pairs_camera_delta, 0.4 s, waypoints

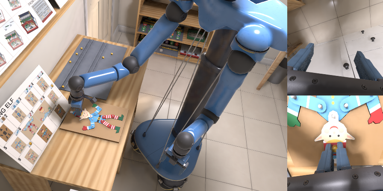R -355 90 1335, -14 66 74, -4 74 -67, 13. L 142 345 1201, -15 68 72, 77 54 -35, 94. Base. Camera 1120, 13 -66 -74

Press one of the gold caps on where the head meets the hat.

R: position x=+0 y=+2 z=+2 rotation rx=+0.0 ry=+0.0 rz=-0.1 grip=+12 | L: position x=-1 y=+0 z=+0 | base forward=+0 left=+0 turn_left=+0.0
